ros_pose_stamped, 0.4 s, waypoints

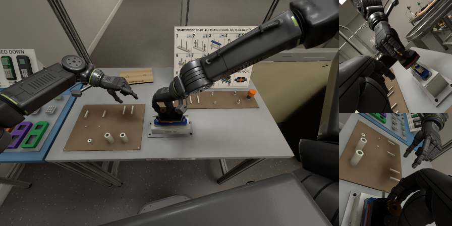R 429 -62 135, -1 -1 -100, 62 79 -1, 19, tips 10 23 104, 20 54 105, 6 55 106, -8 34 49, -17 32 45. L 518 62 133, -15 -40 -90, 32 84 -43, 46, tips 12 1 103, 13 -79 103, 5 -36 62, -8 -33 55, -18 -32 50. Base. Head -13 53. Camera 127 -16 535, 58 -14 -80, -23 -97 0
right_pose: {position: {x: 0.4290, y: -0.0623, z: 0.1351}, orientation: {x: -0.327, y: -0.945, z: 0.005, w: 0.002}}
right_gripper: {position: 0.0188}
right_thumb: {thumb_x: 0.0096, thumb_y: 0.0234, thumb_z: 0.1039}
right_index: {index_x: 0.0204, index_y: 0.0541, index_z: 0.1048}
right_middle: {middle_x: 0.0056, middle_y: 0.0554, middle_z: 0.1056}
right_ring: {ring_x: -0.0082, ring_y: 0.0336, ring_z: 0.0494}
right_little: {little_x: -0.0172, little_y: 0.0324, little_z: 0.0451}
left_pose: {position: {x: 0.5181, y: 0.0616, z: 0.1328}, orientation: {x: -0.176, y: -0.959, z: 0.217, w: 0.040}}
left_gripper: {position: 0.0458}
left_thumb: {thumb_x: 0.0122, thumb_y: 0.0005, thumb_z: 0.1027}
left_index: {index_x: 0.0130, index_y: -0.0795, index_z: 0.1033}
left_middle: {middle_x: 0.0055, middle_y: -0.0361, middle_z: 0.0619}
left_ring: {ring_x: -0.0084, ring_y: -0.0333, ring_z: 0.0550}
left_little: {little_x: -0.0180, little_y: -0.0324, little_z: 0.0497}
base: {forward: 0.0000, left: 0.0000, turn_left: 0.000}
head: {pan: -0.228, tilt: 0.931}

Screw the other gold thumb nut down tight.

right_pose: {position: {x: 0.4306, y: -0.0632, z: 0.1357}, orientation: {x: -0.644, y: -0.765, z: 0.001, w: 0.000}}
right_gripper: {position: 0.0036}
right_thumb: {thumb_x: 0.0143, thumb_y: 0.0400, thumb_z: 0.0991}
right_index: {index_x: 0.0187, index_y: 0.0472, index_z: 0.1029}
right_middle: {middle_x: 0.0052, middle_y: 0.0453, middle_z: 0.1020}
right_ring: {ring_x: -0.0083, ring_y: 0.0337, ring_z: 0.0494}
right_little: {little_x: -0.0174, little_y: 0.0331, little_z: 0.0454}
left_pose: {position: {x: 0.5176, y: 0.0613, z: 0.1332}, orientation: {x: -0.176, y: -0.959, z: 0.216, w: 0.040}}
left_gripper: {position: 0.0456}
left_thumb: {thumb_x: 0.0120, thumb_y: 0.0007, thumb_z: 0.1025}
left_index: {index_x: 0.0131, index_y: -0.0789, index_z: 0.1033}
left_middle: {middle_x: 0.0055, middle_y: -0.0362, middle_z: 0.0620}
left_ring: {ring_x: -0.0084, ring_y: -0.0334, ring_z: 0.0544}
left_little: {little_x: -0.0177, little_y: -0.0323, little_z: 0.0497}
head: {pan: -0.227, tilt: 0.930}
